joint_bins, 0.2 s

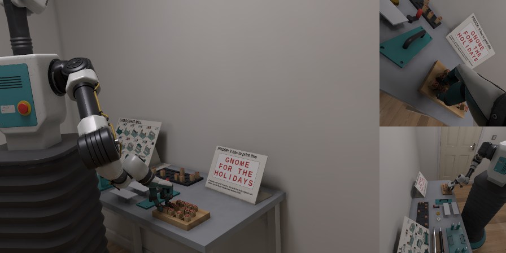R joints -56 25 117 -30 -49 73, 124 -390 45, -10 -14 -98, 82 -58 0, 5, tips 16 33 124, 17 60 125, 7 45 62, -10 43 56, -22 42 51. Torso joints 461. Base. Camera -1044 -725 595, 97 17 -20, 16 -98 -8

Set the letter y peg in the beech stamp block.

128 127 127 128 129 128 0 126 117 132 127 138 132 128 128 128 128 128 128 128 128 128 128 128 128 128
